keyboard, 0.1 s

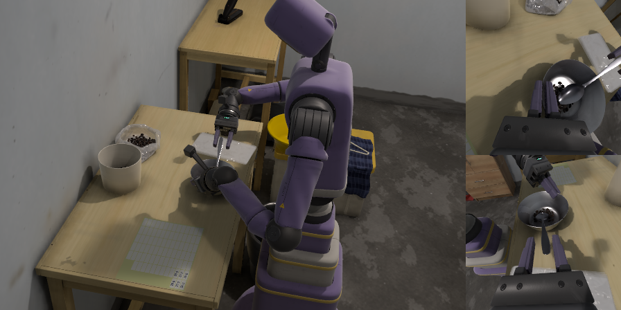R 26 903 1305, -17 40 -90, -98 0 18, 28. L -42 927 1149, -43 61 67, 74 -19 65, 5. Camera 951, 4 59 81, 100 -7 0

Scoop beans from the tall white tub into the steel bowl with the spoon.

R> s1 z5 L> x1
